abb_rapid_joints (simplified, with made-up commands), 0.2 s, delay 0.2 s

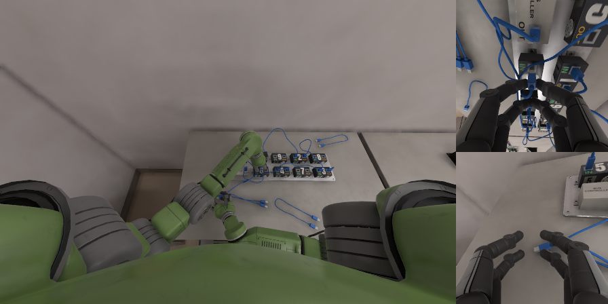R joints -80 -46 31 95 -30 -66 -162, 282 51 58, 68 34 -64, 26 -94 -23, 26, tips 18 -21 147, 18 21 147, -18 21 147, -18 -21 146. L joints -39 -3 55 41 45 -96 -111, 435 -180 99, 0 -36 -93, 100 3 -1, 6, tips 19 10 145, 18 -12 143, -18 -5 147, -18 4 147. Torso joints 810. Base. Head 0 60. Camera 100 -2 839, 49 0 -87, 0 -100 0
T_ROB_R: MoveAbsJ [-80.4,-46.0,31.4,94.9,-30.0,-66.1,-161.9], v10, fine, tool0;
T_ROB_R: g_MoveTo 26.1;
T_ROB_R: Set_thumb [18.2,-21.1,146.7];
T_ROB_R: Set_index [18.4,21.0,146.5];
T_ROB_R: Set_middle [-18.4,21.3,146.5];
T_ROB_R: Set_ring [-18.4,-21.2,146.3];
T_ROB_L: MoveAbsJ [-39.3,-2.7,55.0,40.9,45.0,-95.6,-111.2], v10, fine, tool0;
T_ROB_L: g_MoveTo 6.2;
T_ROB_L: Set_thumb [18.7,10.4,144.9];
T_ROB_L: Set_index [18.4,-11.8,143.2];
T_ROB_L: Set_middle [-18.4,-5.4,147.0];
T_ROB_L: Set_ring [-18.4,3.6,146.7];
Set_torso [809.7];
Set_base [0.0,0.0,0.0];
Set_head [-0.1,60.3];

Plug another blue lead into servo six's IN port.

T_ROB_R: MoveAbsJ [-80.3,-46.0,31.3,94.9,-30.0,-66.0,-162.0], v10, fine, tool0;
T_ROB_R: g_MoveTo 26.2;
T_ROB_R: Set_thumb [18.2,-21.0,146.1];
T_ROB_R: Set_index [18.4,20.7,146.6];
T_ROB_R: Set_middle [-18.4,20.6,146.4];
T_ROB_R: Set_ring [-18.4,-20.4,146.2];
T_ROB_L: MoveAbsJ [-39.3,-2.6,54.5,41.0,44.5,-94.8,-111.6], v10, fine, tool0;
T_ROB_L: g_MoveTo 0.0;
T_ROB_L: Set_thumb [18.6,-17.5,128.3];
T_ROB_L: Set_index [18.4,22.8,121.1];
T_ROB_L: Set_middle [-18.4,37.6,112.1];
T_ROB_L: Set_ring [-18.4,-39.4,111.5];
Set_base [0.0,-0.2,0.0];
Set_head [-0.2,60.3];
